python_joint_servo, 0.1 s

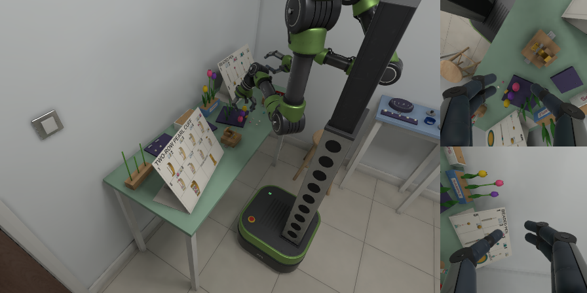R joints -3 -48 143 -1 -56 2, 379 -212 385, 98 2 -18, 18 0 98, 36, tips 0 -27 145, 12 26 147, -12 26 147. L joints -41 -11 112 -30 -87 -101, 367 17 205, -2 -19 -98, 80 59 -13, 57, tips 0 38 146, 12 -36 147, -12 -36 147. Torso joints 838. Base. Camera -170 1023 983, 41 -60 -68, -81 -59 3
right.servo_j([-0.048, -0.831, 2.497, -0.023, -0.972, 0.036])
right.gripper.move(0.036)
right.move_thumb(0.000, -0.027, 0.145)
right.move_index(0.012, 0.026, 0.147)
right.move_middle(-0.012, 0.026, 0.147)
left.servo_j([-0.712, -0.183, 1.948, -0.529, -1.515, -1.769])
left.gripper.move(0.057)
left.move_thumb(0.000, 0.038, 0.146)
left.move_index(0.012, -0.036, 0.147)
left.move_middle(-0.012, -0.036, 0.147)
torso.move(0.838)
base.move(0.000, 0.000, 0.000)

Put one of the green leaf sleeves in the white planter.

right.servo_j([-0.052, -0.831, 2.497, -0.026, -0.972, 0.041])
left.servo_j([-0.712, -0.185, 1.949, -0.529, -1.515, -1.770])
left.move_index(0.012, -0.037, 0.147)
left.move_middle(-0.012, -0.037, 0.147)
base.move(0.050, -0.032, 0.016)
